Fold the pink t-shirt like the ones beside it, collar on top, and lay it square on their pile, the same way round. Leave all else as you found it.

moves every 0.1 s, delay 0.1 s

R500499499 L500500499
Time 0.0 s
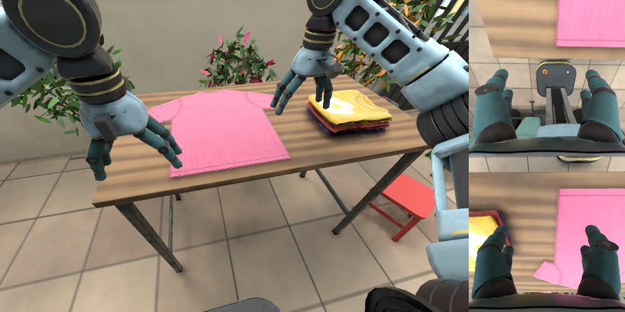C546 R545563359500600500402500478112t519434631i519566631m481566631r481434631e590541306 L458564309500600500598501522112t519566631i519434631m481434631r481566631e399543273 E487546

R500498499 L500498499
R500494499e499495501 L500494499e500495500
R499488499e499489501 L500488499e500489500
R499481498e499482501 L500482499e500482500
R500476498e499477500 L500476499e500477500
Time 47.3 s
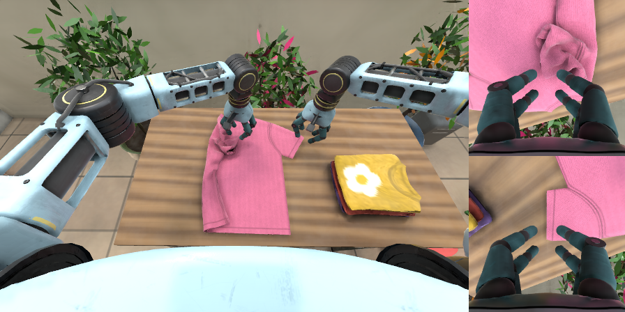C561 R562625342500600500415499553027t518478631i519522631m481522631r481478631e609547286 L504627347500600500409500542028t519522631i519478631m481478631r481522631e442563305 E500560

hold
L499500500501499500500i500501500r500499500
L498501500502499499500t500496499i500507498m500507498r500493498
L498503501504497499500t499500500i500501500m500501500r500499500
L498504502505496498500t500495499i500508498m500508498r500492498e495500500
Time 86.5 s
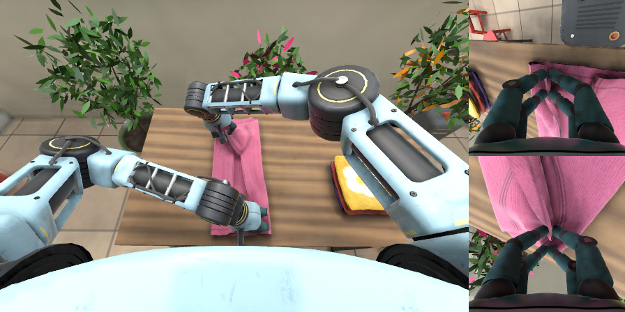C561 R494633353526591532409534476001t519496631i519513632m481505632r481495632e544555304 L517636273542591500409542500000t518509632i519493632m481494632r481510632e421583293 E500560

R492498496t500485500i500506499m500513499r500487499 L494499499t500509499i500490498m500489498r500507498
R492499496t500483501i500510500m500516500r500484500 L494499499t500513499i500485499m500484499r500513499
R494499497t500486500 L495499499t500514500i500483500m500483500r500515500
R497499498t500494500 L497499499t500507501i500490501m500490501r500509501
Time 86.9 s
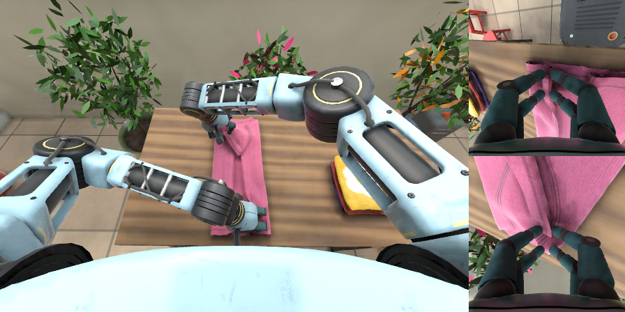C561 R492632353526591532409534476017t519483631i519517631m481514631r481485631e542556303 L515636273543590500410543500013t518516631i519487630m481487631r481514630e418583292 E500560

Rt500499500i500502500 Li500497500m500497500r500503500
Lt500499500
Lt500499500r500499500
hold
R500499499
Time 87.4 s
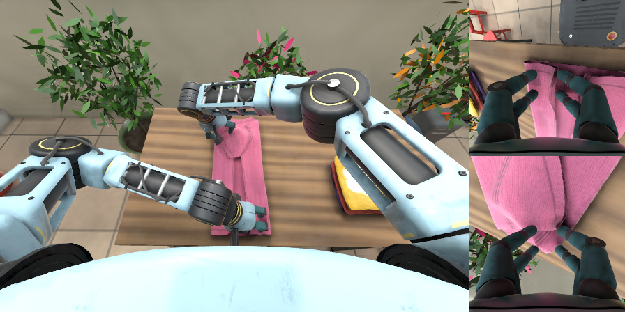C561 R491632352526591532409534476028t519478631i519522631m481521631r481478632e541556303 L514635273543590500410543500029t518523631i519478631m481478631r481522631e418583292 E500560

R499496499499499501500 L500499499500500501500
R498493498499497502500 L499498500
R497489498498496503500 L498496500500500502500
R496485498497494504500 L497495500500500503500
R495481498496492504500 L496493500500500504500
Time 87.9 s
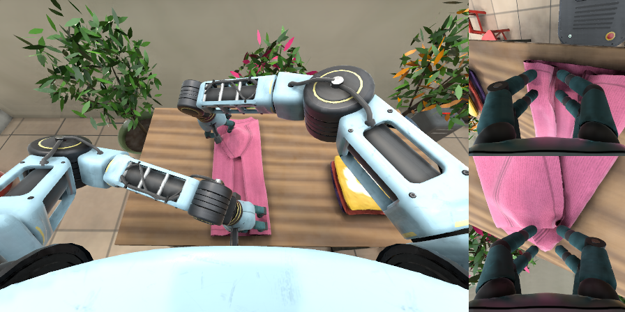C561 R490630352523592531409532473028t519478631i519522631m481522631r481478632e543555303 L513635273542591500409542500028t518522631i519478631m481478631r481522631e418582292 E500560

R495478497495490505500e510486504 L495493501500500505500
R497477497494488504500 L495492502500500506500
R499477497494487502500 L495492502501500507500
R503479497494486501500 L495491503501500507500
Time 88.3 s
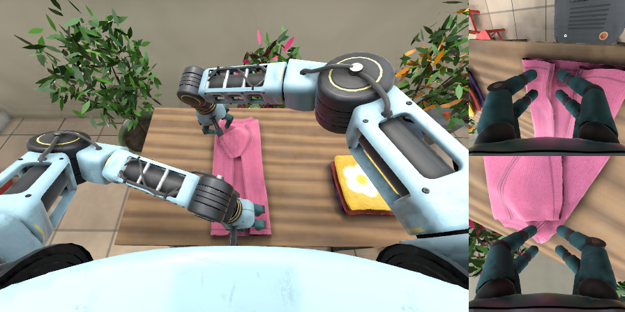C561 R488623351515595528411526462028t519478631i519522631m481522631r481478632e546550305 L511632274537593500407537500028t518522631i519478631m481478631r481522631e419580294 E500560

R507481497494485500500 L495492503500500507500
R511483498494485500500 L495492504500500506500
R514486498494485500500 L496493504500500506500
R518488499494486501500 L497494504500500506500
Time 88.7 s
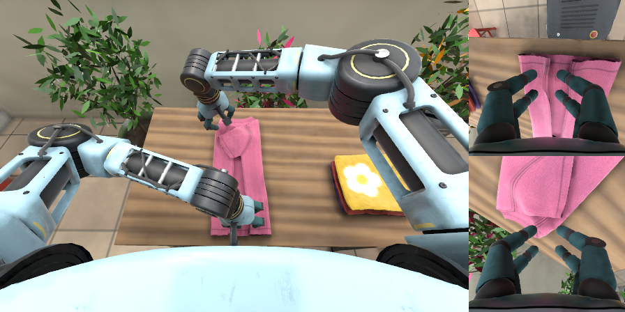C561 R489616351510597524420522445028t519478631i519522631m481522631r481478632e552546305 L509629275529596500404529500028t518522631i519478631m481478631r481522631e421578296 E500560

R522490499494486501500 L497494504500500507500
R525492499495486500500 L498495505500500507500e509490507
R527494499495485500500 L498495506500500507500
R529495499494485500500 L498496506500500506500
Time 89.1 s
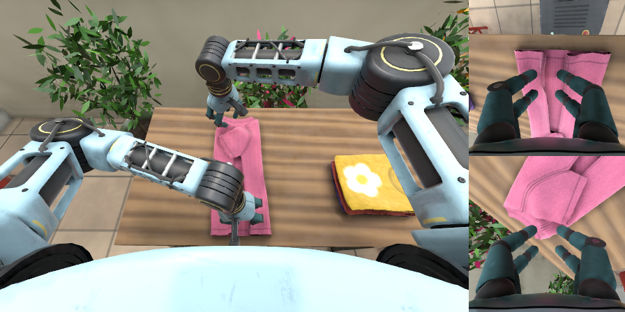C561 R496613350505598519430517430028t519478631i519522631m481522631r481478632e560545306 L508627277522598500402522500028t518522631i519478631m481478631r481522631e423575298 E500560

R531496499494485500500 L499496506500500506500
R534498500494486500500 L499496507500500506500
R536500500494486500500e529499495 L499496507500500507500
R537501501494486500500 L499497508501500507500
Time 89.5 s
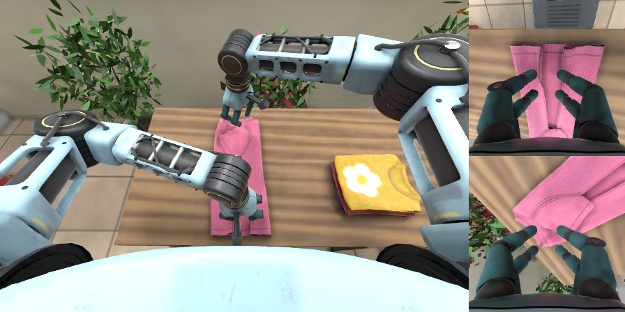C561 R505612350503599514442513419028t519478631i519522631m481522631r481478632e571545305 L507627279516599500401516500028t518522631i519478631m481478631r481522631e426573300 E500560

R537500501494485500500 L499497508501500506500
R536501501494486500500 L499498507500500506500
R535501500494487500500 L499498507500500505500
R531501500495489500500 L499498506500500505500
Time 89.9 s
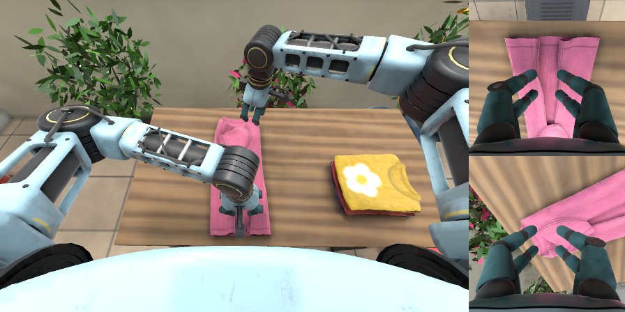C561 R519612351500600506459506409028t519478631i519522631m481522631r481478632e580545303 L506625282507600500400507500028t518522631i519478631m481478631r481522631e429571301 E500560

R526500500496490500500 L500498505501500504500
R520501499497493499500 L500499503501500503500
R514501499498495499500 L499499502500500503500
R508501499499497499500
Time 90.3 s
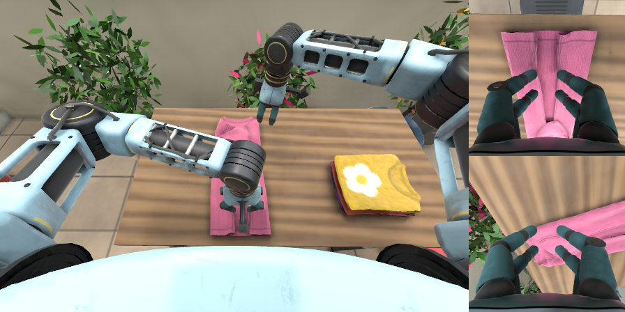C561 R529613351499600501471500404028t519478631i519522631m481522631r481478632e586546301 L506625284502600500400502500028t518522631i519478631m481478631r481522631e432570302 E500560

hold
hold
L500500499
hold
hold
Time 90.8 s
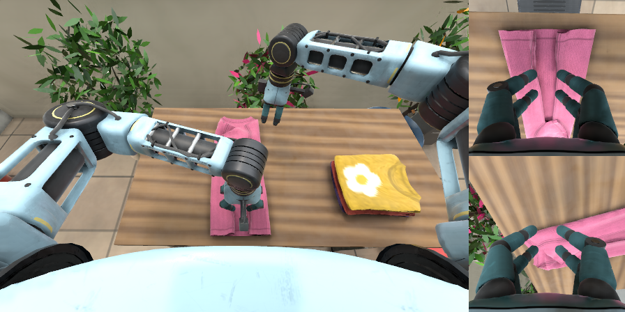C561 R531613351500600500474500404028t519478631i519522631m481522631r481478632e587546301 L506625285500600500400500500028t518522631i519478631m481478631r481522631e432570302 E500560

hold
R499499499
L499499499
hold
R499499499
L499500499
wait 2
L500501500t500512500i500488500m500488500r500512500
L500504500t500524500i500476500m500476500r500524500
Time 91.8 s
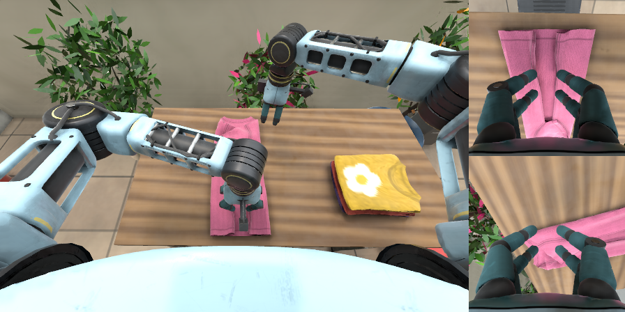C561 R531613351500600500474500404028t519478631i519522631m481522631r481478632e587546301 L506625285500600500400500500029t518523631i519477631m481477631r481522631e432570302 E500560

L500508501t500532500i500466500m500467500r500534500
L499512502t500530500i500469501m500469501r500531501
L499514503i500479500m500479500
L499516503t500511499i500487499m500487499r500513499
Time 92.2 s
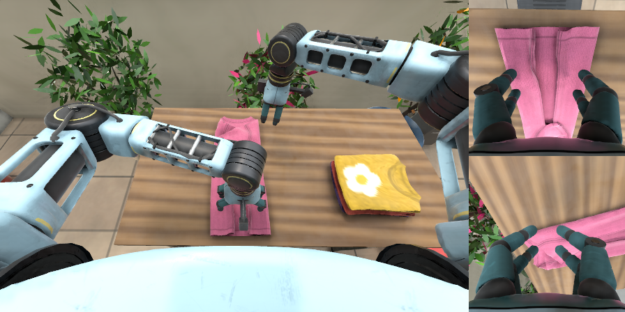C561 R531613351500600500474500404028t519478631i519522631m481522631r481478632e587546301 L506628286500600500400500500100t518559632i519443632m481443633r481557632e432571302 E500560

L499516504
L499516504501500499500
L499516504
L499517503
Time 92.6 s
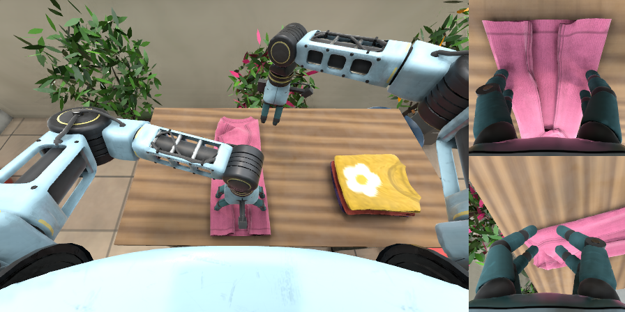C561 R531613351500600500474500404028t519478631i519522631m481522631r481478632e587546301 L506633287500600500400500500112t518566631i519434631m481434631r481565631e431573301 E500560

L499515503
L499512502
L500508501
L500505500
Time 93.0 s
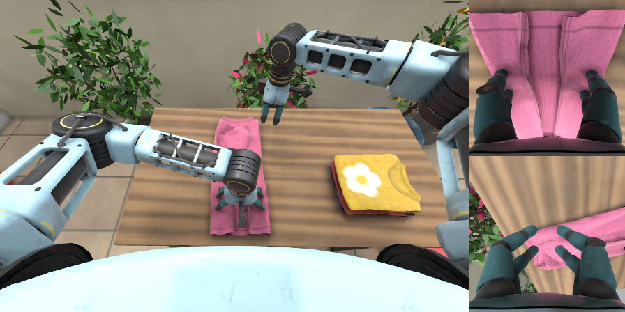C561 R531613351500600500474500404028t519478631i519522631m481522631r481478632e587546301 L506638288501600500400501500112t518566631i519433631m481434631r481566631e431575300 E500560

L499503500t500499500i500501500
L499501500
hold
hold
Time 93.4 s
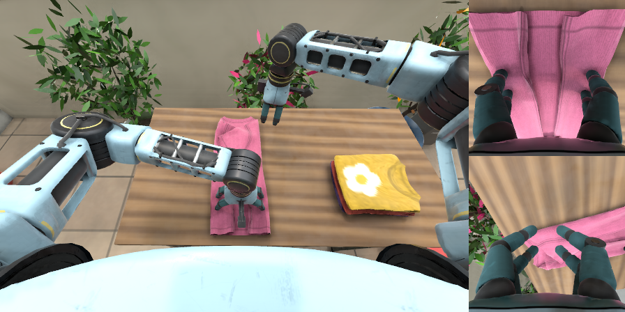C561 R531613351500600500474500404028t519478631i519522631m481522631r481478632e587546301 L506638289501600500400501500112t518567631i519433631m481433631r481566631e431575300 E500560

Lm500501500
Lt500498501
hold
Li500502501
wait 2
L500501499
L500500498
L500501495m500502501
L500501493i500502501r500499501
L499501489
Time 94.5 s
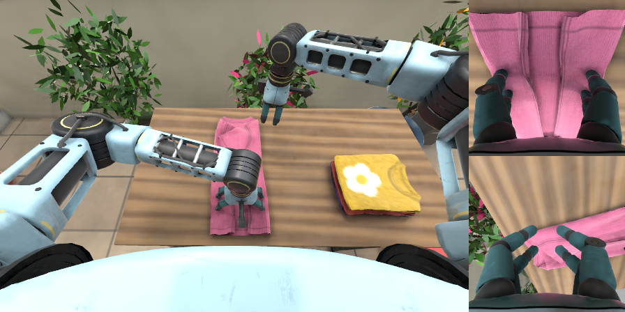C561 R531613351500600500474500404028t519478631i519522631m481522631r481478632e587546301 L506638288501600501400501500112t518566631i519434631m481434631r481566631e431575300 E500560

L499501487t501498501
L499501486i500502500m500501500
L500501485
L500501485
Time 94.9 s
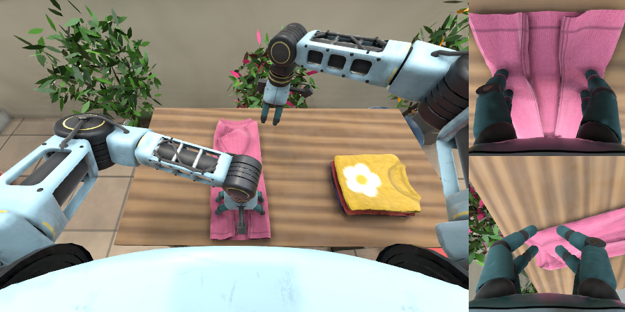C561 R531613351500600500474500404028t519478631i519522631m481522631r481478632e587546301 L506638285501600501400501500112t519566631i519434631m481435631r481566631e431576300 E500560

L500501485t500499500r500499500
L500501485
L500501485
L500501485i500500501m500499500
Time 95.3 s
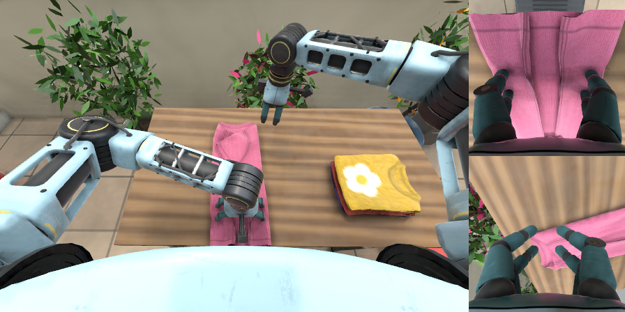C561 R531613351500600500474500404028t519478631i519522631m481522631r481478632e587546301 L506638280501600501400501500112t519565631i519435631m481435631r481566631e433577300 E500560

L499501485
L499501486t500500501
L499501487
L500501489i500501500
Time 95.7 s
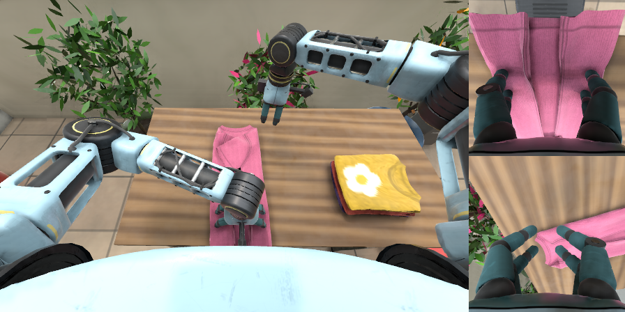C561 R531613351500600500474500404028t519478631i519522631m481522631r481478632e587546301 L506638276501600501400501500112t519566631i519434631m481434631r481566631e434578299 E500560

L500501491t500499500
hold
hold
Lt501499500m500501501
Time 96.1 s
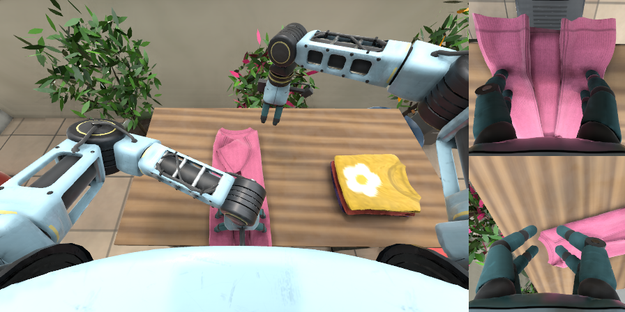C561 R531613351500600500474500404028t519478631i519522631m481522631r481478632e587546301 L506638273501600501400501500112t518566631i519434631m481433631r481566631e435579299 E500560

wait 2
Lm500501500
Lt500499500
L499501497
L499501495m500501500
L499501493
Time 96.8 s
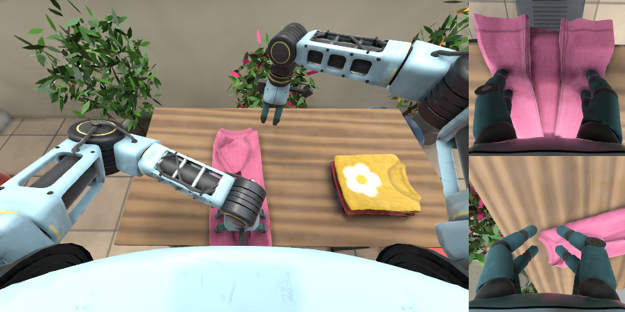C561 R531613351500600500474500404028t519478631i519522631m481522631r481478632e587546301 L506638273501600501400501500112t519566631i519434631m481434631r481566631e435579299 E500560

L500501492
L500501491
L500501492
L499501493
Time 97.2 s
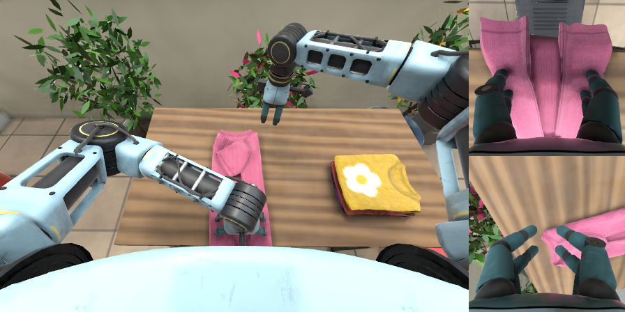C561 R531613351500600500474500404028t519478631i519522631m481522631r481478632e587546301 L506638271501600501400501500112t519566631i519434631m481434631r481566631e435579299 E500560

hold
hold
hold
hold
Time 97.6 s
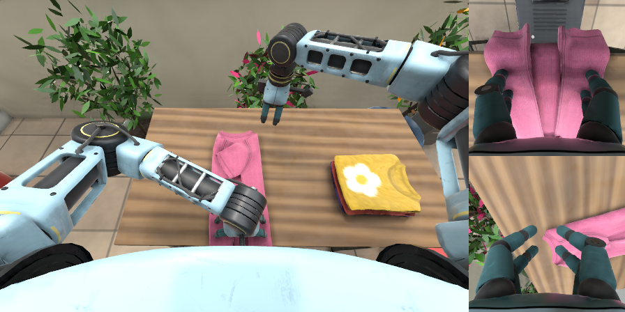C561 R531613351500600500474500404028t519478631i519522631m481522631r481478632e587546301 L506638270501600501400501500112t519566631i519434631m481434631r481566631e436580299 E500560

hold
hold
Lr500500499
Lt499500501
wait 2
L500501499r500500501
hold
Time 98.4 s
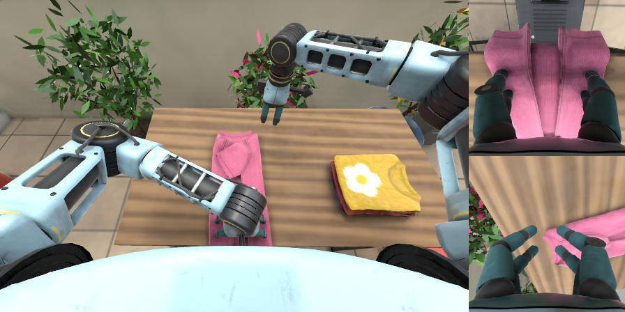C561 R531613351500600500474500404028t519478631i519522631m481522631r481478632e587546301 L506638270501600501400501500112t518566631i519434631m481434631r481566630e436580299 E500560

Lt501500500
R500500499500502501500 L499498500500501500500
R502500499500505501500 L498494501500502500500
R503500499499509501500 L498489503500503500500
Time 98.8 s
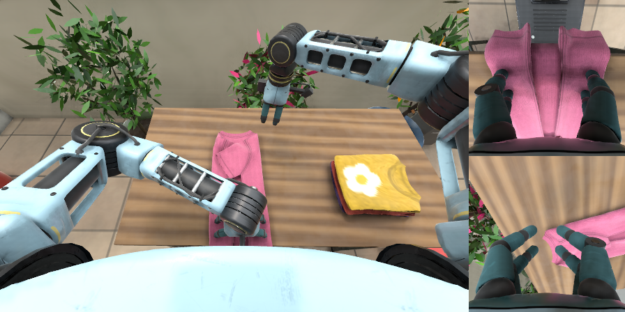C561 R531613351500600500474500404028t519478631i519522631m481522631r481478632e587546301 L506638270501600500400501500112t518566631i519434631m481434631r481566631e436580299 E500560

R505499498499512501500e504498498 L497483504500505500500m500499500
R506499498498515502500e504497498 L497479506500506500500i500499500
R508499497498518502500 L496475507499508500500
R508500498498521502500 L495474508500510499500
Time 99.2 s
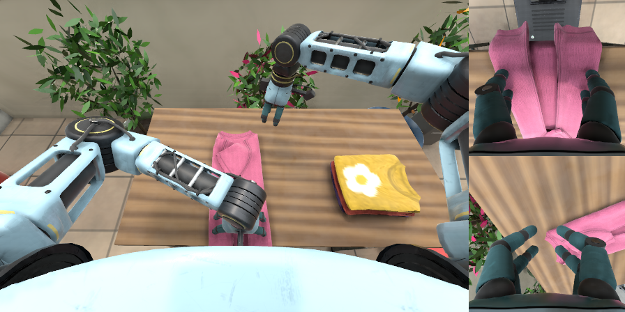C561 R532613351499600499463498407028t519478631i519522631m481522631r481478632e589546300 L505634271501600500400501504112t519566632i519434631m481434631r481566631e435577300 E500560

R508499498498522502500 L493473511500511499500m500501500
R508499498498522503500 L491476513501512498500i500501500
R507499498498520503500 L491479514501512498500
R505499499498514502500 L493486511
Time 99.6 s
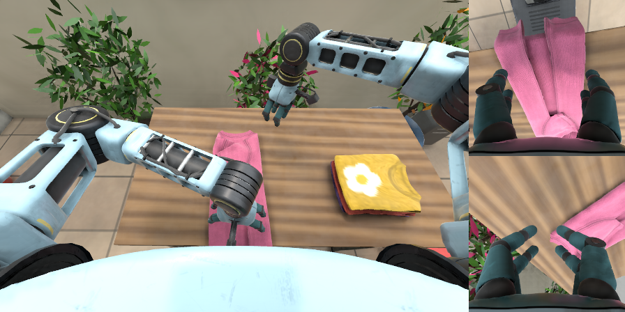C561 R535613350495600497439494421028t519478631i519522631m481522631r481478632e592546299 L503624275502600500402502518112t519566632i519434631m481434631r481566631e431571301 E500560

hold
L498498502500501500500
R500500499500501500500
hold
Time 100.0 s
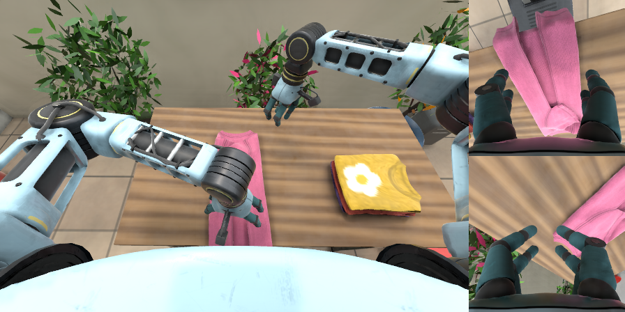C561 R537613350492600496430492429028t519478631i519522631m481522631r481478632e593546298 L501620278504600500403503525112t519566632i519434631m481434631r481566631e427569302 E500560

hold
R501501498500507500500t500498500i500502500m500502500r500498500 L496493506501504499500t500495500i500505500m500505500r500495500
R503502498499514501500 L493487513502508498500t500488500i500512500m500512500r500488500
R505502498499519502500 L490485519502511498500i500512500m500512500r500489500
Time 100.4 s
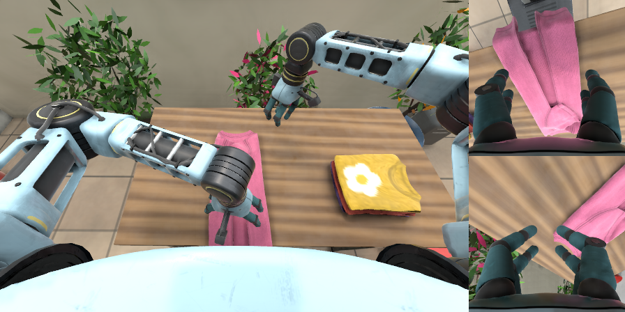C561 R537613350492600496429492430028t519478631i519522631m481522631r481478632e593547298 L501620278504600500403503525112t519566632i519435631m481435631r481566631e427568301 E500560

R506502498498521503500 L488489520502512498500t500490499i500511499m500511499r500489499
R506502498498521503500e507501496 L488492521502513498500t500490499i500511499m500511499r500490499
R505502499498522503500e505498497 L487495521501513498500t500489500i500511500m500512500r500489500
R504501499498521502500e505500497 L486497523501512498500t500488500i500512500m500513500r500488500
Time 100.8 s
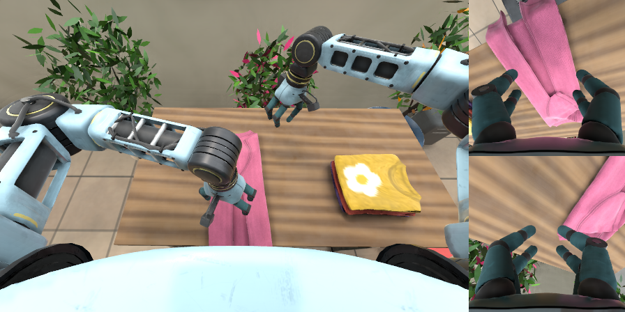C561 R538614350489599496414488450032t519476631i519524631m481523632r481476632e596548296 L497616286507600502408506539083t519550631i519450631m481450631r481551631e420565300 E500560

R503501499498521502500e505502497 L487498524501512498500t500488500i500512500m500513500r500488500
R502502498498521503500 L487500524502512497500t500489500i500512500m500512500r500488500
R502502498498522503500 L487502524502512497500t500488500i500512500m500512500r500488500
R501502497498522503500 L487503524501512498500t500489500i500512500m500511500r500488500
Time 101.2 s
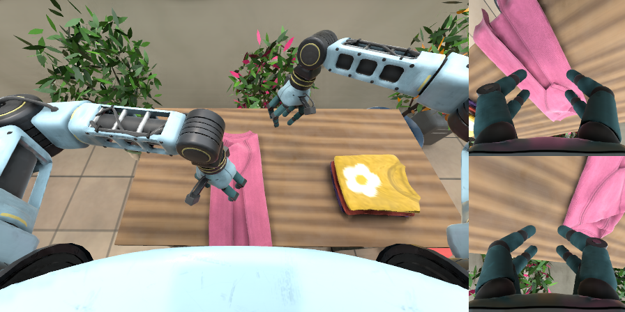C561 R540615350485599497405485471032t519476631i519524631m481524632r481476632e598548295 L493615293509600501414507551058t519537631i519462631m481463631r481539631e412563297 E500560

R500502498498521503500 L488502526501512498500t500495500i500505500m500505500r500495500
R499503498498521503500 L488503526501512498500t500496500i500505500m500504500r500495500
R498503499497521503500e501499499 L489504526502512497500t500497499i500504499m500504499r500496499e492499494
R497503499496521502500 L490506525502512498500t500492498i500511497m500511497r500489497
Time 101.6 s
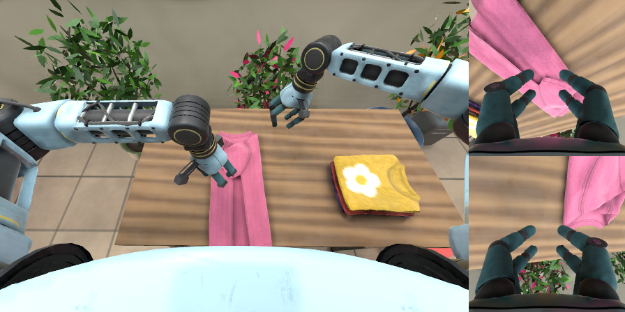C561 R540617350481598499402481500032t519476631i519524631m481524632r481476632e601549293 L489617304513599501424510565036t519526631i519473631m481474631r481528631e406562294 E500560

R496503499496521502500 L492506525502512498500t500498499i500503499m500503499r500497499
R495503499495521501500 L493507524502512498500t500502501i500498501m500498501r500501501
R494504499495521501500 L495508523503512497500
R493504499494521501500 L496507523503511497500i500497501r500502501
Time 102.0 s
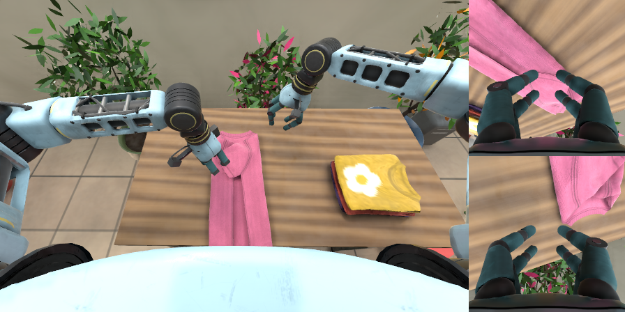C561 R539617350478598500406479526032t519476631i519524631m481524632r481476632e601549293 L486619313516599500435510575027t519522630i519479630m481479630r481522630e404562293 E500560

R491505498495521502500 L497506523504511497500
R490505498495520502500 L499505523503511498500
R490506499495520502500 L500505522504512498500
R489506499494521501500 L502505523503512498500
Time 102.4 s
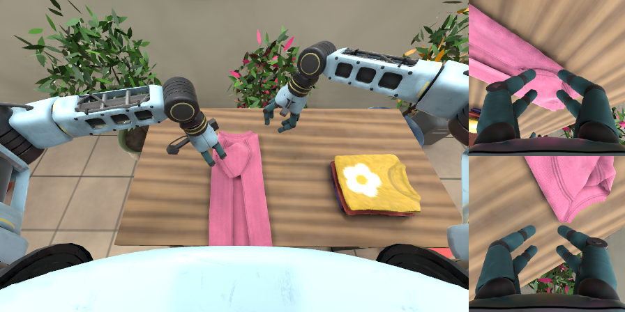C561 R536619350477597499416480550032t519476631i519524631m481524632r481476632e599550294 L485621321519598501447510584032t519524631i519476631m481476631r481524631e404563292 E500560

R488506499494521501500e492500505 L502505523504512497500
R488506499495521501500 L503505523503512497500
R487506499495520502500 L503504522504512497500
R487505499495521502500 L504504521504511497500e508499505
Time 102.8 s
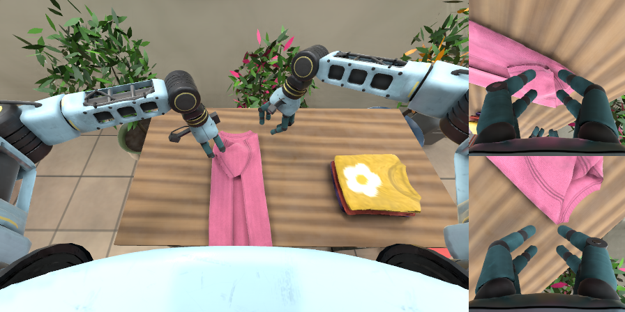C561 R532621350475597498431484571032t519476631i519524631m481524632r481476632e597550296 L486623329522597501460508591032t519524631i519476631m481476631r481524631e406563294 E500560

R487506498495521502500 L505504521504511498500
R486506499495521501500 L506504521504511498500
R486507499495521501500 L507504521503512498500
R485507499494521502500 L507504521503512497500
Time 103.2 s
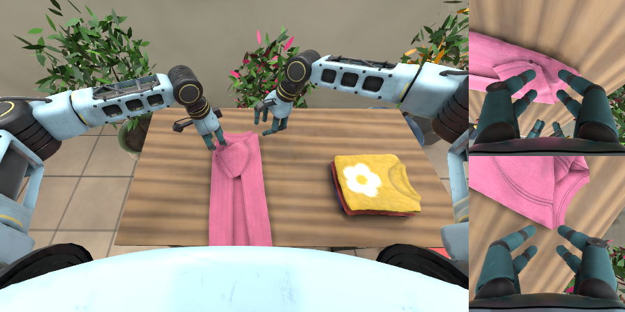C561 R527624350473596499452488587032t519476631i519524631m481524632r481476632e594551297 L488625337525597501473506596032t519524631i519476631m481476631r481524631e409564296 E500560

R484507499495520502500 L507504521503512497500
R484506499495520502500 L507504519504511497500
R485506498495520501500 L507504518504510498500
R486506498495519501500 L507504515503509498500
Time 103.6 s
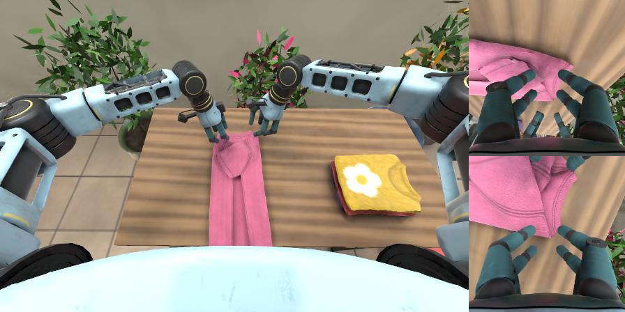C561 R522626350471596499475493597032t519476631i519524631m481524632r481476632e591553299 L490626345528596500488504599032t519524631i519476631m481476631r481524631e414565298 E500560

R488506499496516501500e492501503 L506503512502507498500
R491504499497512501500e494500502 L505502509502505499500
R494502499498509501500e494499503 L503501507502504499500
R497501498 L502501504
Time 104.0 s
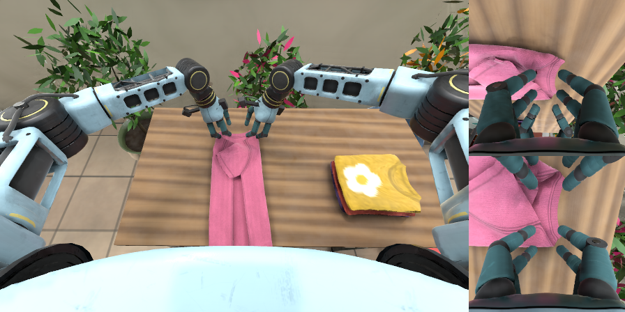C561 R517629350470595500495499600032t519476631i519524631m481524632r481476632e588553300 L492628350530595500498501600032t519524631i519476631m481476631r481524631e418566299 E500560

hold
hold
hold
R499500499t500498500i500502500m500503500r500498500 Lt500504500i500496500m500496500r500504500
R499503500 L500503499
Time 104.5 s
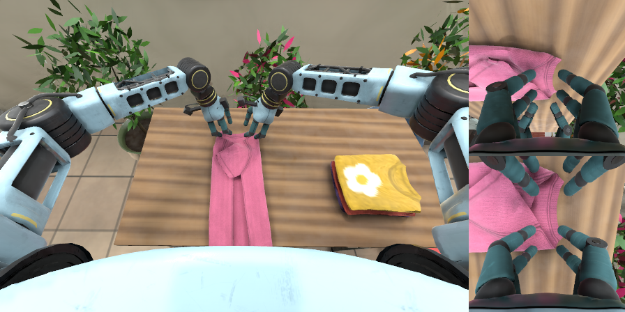C561 R517629350469595500500500600032t519476631i519524631m481524632r481476632e588553300 L493628351531595500500500600032t519524631i519476631m481476631r481524631e420566300 E500560

R498507500499500500500 L500507500499500500500
R498511501 L500512500498500500500
R498514501498501500500 L500515500498500500500
R498516501498501500500 L500517499498500500500
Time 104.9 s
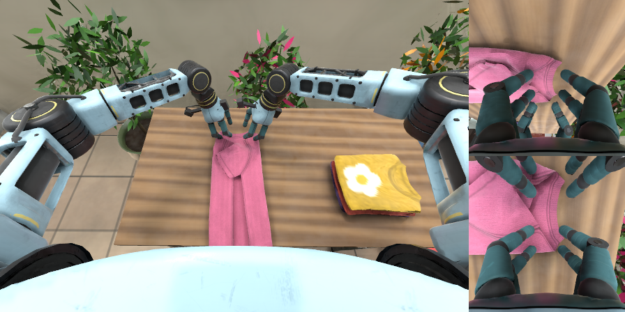C561 R516632350469595499500501600035t519474631i519526631m481526632r481474632e587554301 L493631351531595498500502600040t519528631i519472631m481472631r481528631e420567300 E500560

R498516501 L500517499498500500500
R498514501498500500500 L500515499498500500500
R498512500 L501512499
R499509499 L501509499
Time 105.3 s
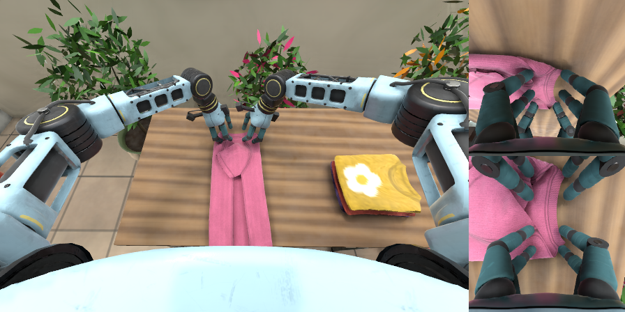C561 R515637351469595497500503600036t519474631i519526631m481526632r481474632e584558301 L493636351531595496500504600040t519528631i519472631m481472631r481528631e423570299 E500560

L501507499
R499505499r500501500 L500505500
R500504500m500499500 L500504500
R500503500
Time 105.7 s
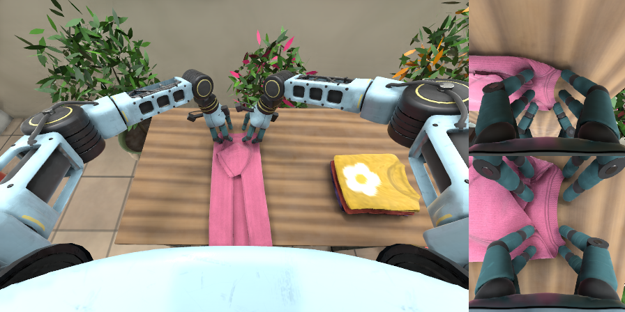C561 R515637352470595497500503600036t519474631i519526631m481527631r481474631e583559303 L493637353531595496500504600040t519528631i519472630m481472631r481528631e424571301 E500560

L500503499
Rr500501500 L499503499i500500501
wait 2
R500502498t500506500i500495500m500496501r500505500 Lt500495500i500504501m500505500r500495500
R500502497 L499503497
